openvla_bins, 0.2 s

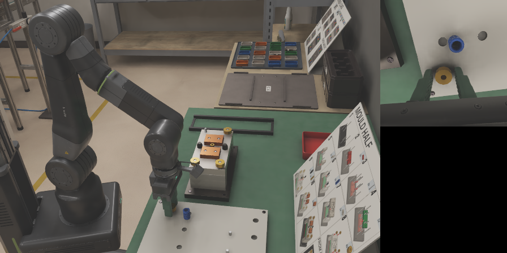R -52 221 1037, 7 85 53, -27 53 -81, 36. Camera 742, -7 -85 -53

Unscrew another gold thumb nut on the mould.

127 112 119 131 158 147 82
